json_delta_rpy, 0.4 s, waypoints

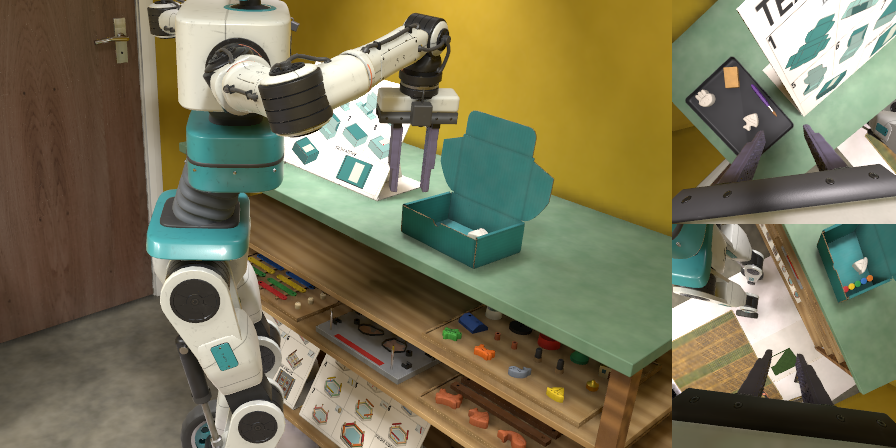R 346 -307 260, 0 9 -100, 100 1 0, 43. L 123 652 166, 11 -2 -99, 6 -100 3, 70. Base. Camera 85 -1538 722, 10 91 -40, 99 -9 4

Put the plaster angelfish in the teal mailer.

{"right": {"position": {"x": 0.3, "y": 0.1, "z": 0.3}}, "left": {"position": {"x": 8.4, "y": 94.1, "z": -76.9}, "rotation": {"roll": 1.7, "pitch": -4.0, "yaw": -5.8}}}
